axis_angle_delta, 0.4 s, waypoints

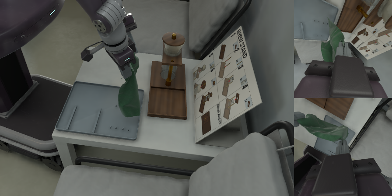R 509 -85 279, 13 22 -97, 80 -60 -3, 2. L 469 78 239, 53 -14 -84, 77 49 40, 5. Base. Camera 743 -652 844, -18 65 -74, 94 34 6

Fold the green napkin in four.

right position: 0.5 -0.4 -0.4; rotation: -0.08 -0.25 0.97 13.5; gripper: 0.0
left position: 0.3 0.1 0.8; rotation: 0.44 0.83 -0.35 7.2; gripper: 0.0
